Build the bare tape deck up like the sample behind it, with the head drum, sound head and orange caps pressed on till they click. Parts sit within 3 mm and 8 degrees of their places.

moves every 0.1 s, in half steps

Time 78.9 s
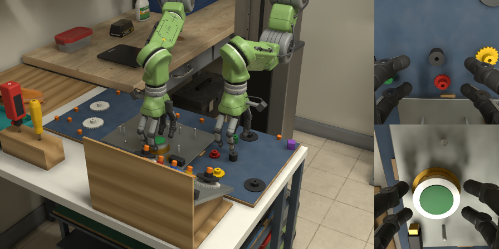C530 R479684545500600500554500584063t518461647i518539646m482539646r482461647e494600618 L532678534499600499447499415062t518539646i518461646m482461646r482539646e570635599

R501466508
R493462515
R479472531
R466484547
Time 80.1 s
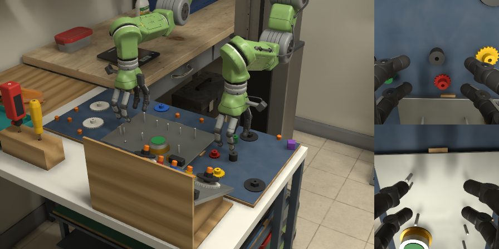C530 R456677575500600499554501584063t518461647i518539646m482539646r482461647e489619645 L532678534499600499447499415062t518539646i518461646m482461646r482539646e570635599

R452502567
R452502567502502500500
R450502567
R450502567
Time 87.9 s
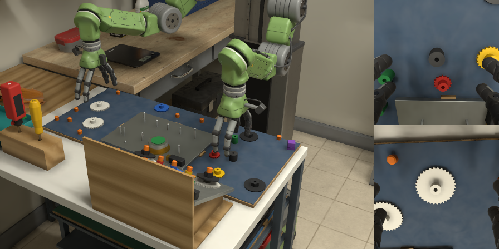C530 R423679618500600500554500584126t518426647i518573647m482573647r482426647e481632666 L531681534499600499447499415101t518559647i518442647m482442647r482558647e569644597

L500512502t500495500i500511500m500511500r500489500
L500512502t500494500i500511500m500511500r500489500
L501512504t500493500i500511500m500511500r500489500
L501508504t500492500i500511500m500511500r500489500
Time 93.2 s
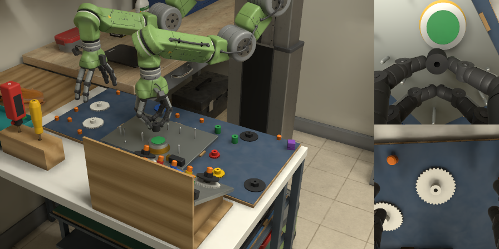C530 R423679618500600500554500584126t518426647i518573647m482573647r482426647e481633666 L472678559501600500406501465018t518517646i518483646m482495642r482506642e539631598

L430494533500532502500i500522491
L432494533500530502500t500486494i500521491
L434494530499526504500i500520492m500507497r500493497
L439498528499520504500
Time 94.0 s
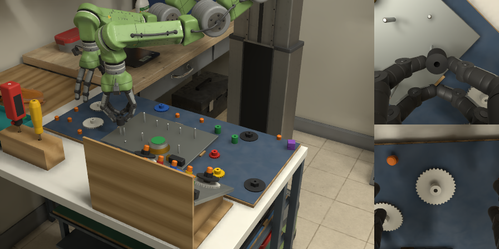C530 R423679618500600500554500584126t518426647i518573647m482573647r482426647e481633666 L447679570501600500401501490018t518517646i518483646m482495642r482507642e519612599

L493502505t500488495m500505498
hold
L504498501
hold
Lt500489496i500517494m500505498r500496498
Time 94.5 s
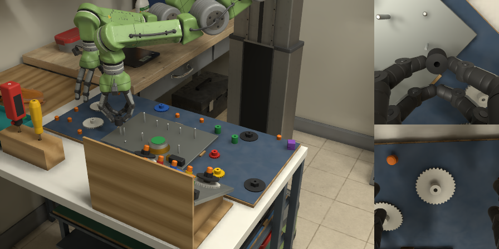C530 R423679618500600500554500584126t518426647i518573647m482573647r482426647e481633666 L446680570500600500401500489019t518517646i518483646m482494643r482507643e518610600

Li500516494m500504498
L504498499
hold
L506496499
hold
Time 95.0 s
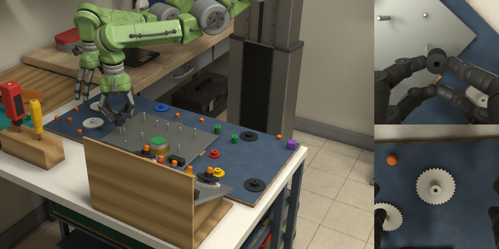C530 R423679618500600500554500584126t518426647i518573647m482573647r482426647e481633666 L446680570500600500401500489019t518517646i518483646m482494643r482507643e518610599

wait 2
L504498503
L506502503
L508502503
L508502503
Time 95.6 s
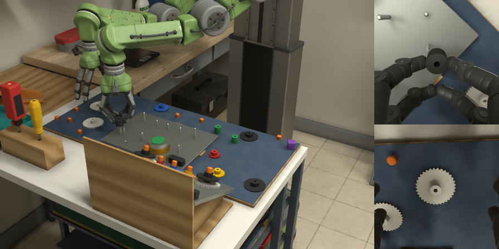C530 R423679618500600500554500584126t518426647i518573647m482573647r482426647e481633666 L447680570500600500401500489019t518517646i518483646m482494643r482507643e519611600

L506502503
hold
L506502503t500490496i500515494m500503498r500497498
L504504503
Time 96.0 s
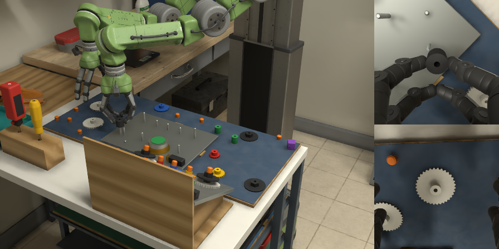C530 R423679618500600500554500584126t518426647i518573647m482573647r482426647e481633666 L447681571500600500401500489019t518517646i518483646m482494642r482507642e519612600

L504506503
L504506501t500488495i500517493m500505498r500495498
L504508501t500487495i500519492m500507497r500493497
L504506499t500486495i500520492m500508497r500492497
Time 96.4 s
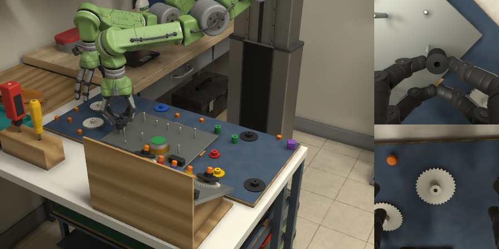C530 R423679618500600500554500584126t518426647i518573647m482573647r482426647e481633666 L447684571500600500401500489018t518517646i518483646m482494642r482506642e518611600

L504504501
L506506503m500507497r500493497
L506506503t500488495i500518493m500506497r500494497
L506508501t500489495i500516494m500504498r500496498
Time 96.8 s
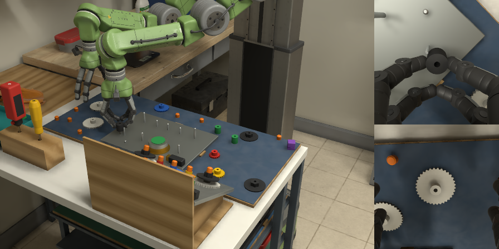C530 R423679618500600500554500584126t518426647i518573647m482573647r482426647e481633666 L447685571500600500401500489018t518517646i518483646m482494642r482506642e518611600

L504506501t500490496i500515495m500503499r500497499
L504506501i500514495
L504506501t500489496i500516494m500504498r500496498
L504506501
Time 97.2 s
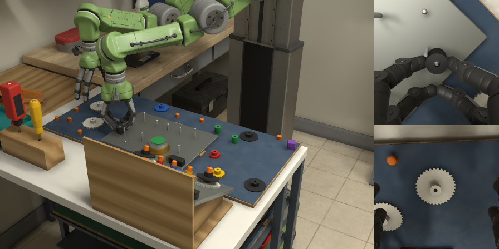C530 R423679618500600500554500584126t518426647i518573647m482573647r482426647e481633666 L447687571500600500401500489019t518517646i518482646m482494643r482507643e518610600

L504504501
L504504501
L504504501
L504504503
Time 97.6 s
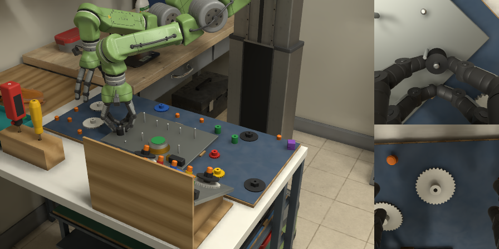C530 R423679618500600500554500584126t518426647i518573647m482573647r482426647e481633666 L447689571500600500401500489019t518517646i518482646m482494642r482507643e517608599

hold
L504502503
hold
L504498501
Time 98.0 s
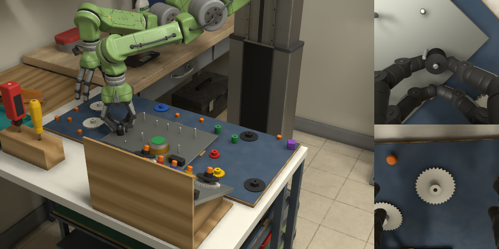C530 R423679618500600500554500584126t518426647i518573647m482573647r482426647e481632666 L447689571500600499401500489019t518517646i518482646m482494642r482507643e516607599

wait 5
Rt500503500i500497500m500497500r500502500 Lt500493497i500513496m500503499r500497499
Rt500508500i500491500m500492500r500508500 L504498503t500498499i500504499m500501500r500499500
Rt500512500i500488500m500488500r500512500 Lt500501500i500499500m500499500r500501500
Rt500510500i500489500m500489500r500511500 Lt500501500i500499500m500499500r500501500
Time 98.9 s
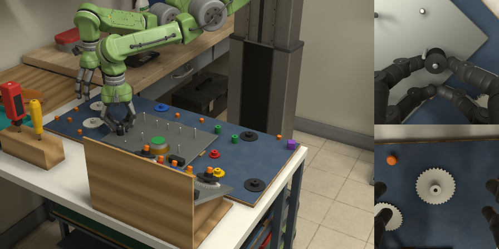C530 R423679618500600500554500584111t518436647i518563647m482563647r482436647e481632666 L447689571500600500401500489022t518517646i518480647m482493643r482508643e516607599

Rt500508500i500489500m500489500r500511500 Lt500502500i500499500m500498500r500502500
Rt500506500i500489500m500489500r500511500 Lt500503500i500498500m500497500r500503500
Rt500505500i500489500m500489500r500511500 Lt500505500i500496500m500492501r500508501
Rt500506500i500489500m500489500r500511500 Li500496499m500488502r500511502
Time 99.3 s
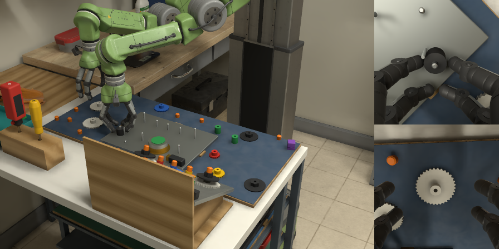C530 R423679618500600500554500584092t518444647i518552647m482552647r482448647e481633666 L446689571500600500401500489027t518521646i518478647m482490643r482511643e516607599

Rt500507500i500489500m500489500r500511500 Li500498500m500489503r500510503
Rt500508500i500489500m500489500r500511500 Lm500491502r500508502
Rt500508500i500488500m500488500r500511500 Li500501500
Rt500509500i500488500m500488500r500512500 Lm500497501r500503501
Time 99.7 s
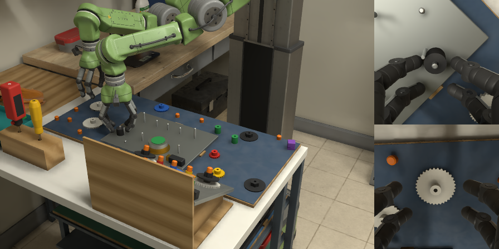C530 R423679618500600500554500584067t518454647i518537647m482537647r482462647e481633666 L446689571500600500401500489031t518523646i518476647m482478646r482522646e516607599

Rt500509500i500488500m500488500r500512500
Rt500509500i500488500m500488500r500513500
Rt500511500i500494500m500494500r500506500
Rt500512500i500494500m500494500r500506500
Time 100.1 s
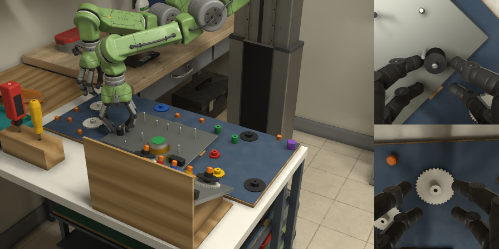C530 R423679618500600500554500584043t518466647i518525647m482526647r482474647e481633666 L446689571500600500401500489031t518523646i518476647m482477647r482523647e516607599

Rt500513500
Rt500504499i500492498m500492498r500509498
Rt500511496i500482494m500482494r500519494
Rt500504499i500497499m500497499r500503499
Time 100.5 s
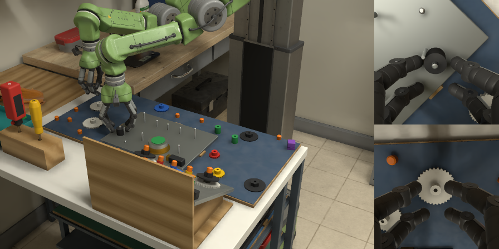C530 R423679618500600500554500584019t518479645i518513644m482513644r482487644e481633666 L446689571500600500401500489031t518523646i518476647m482477647r482523647e516607599

Rt500502501i500506502m500505502r500494502
Rm500510503
L506496501
Rr500498500 L508490501
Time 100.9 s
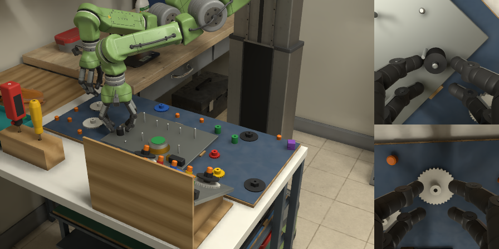C530 R423679618500600500554500584028t518478647i518522647m482522646r482478647e481633666 L447689571500600500401500489031t518523646i518476647m482477647r482523647e516608599

Ri500501500 L508482501
L508472501
L509462497
R504500499 L524462488502496500500
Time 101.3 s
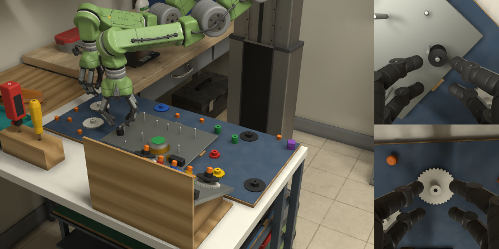C530 R423679618500600500554500584029t518478647i518523647m482522647r482478647e481632666 L448682570499600500401499489031t518523646i518476647m482477647r482523647e519612600

R506502499 L538466476502490500500
R511506496 L554480466500482500500
R513508492 L564492458500476498500
R514510490 L568500455500474498500
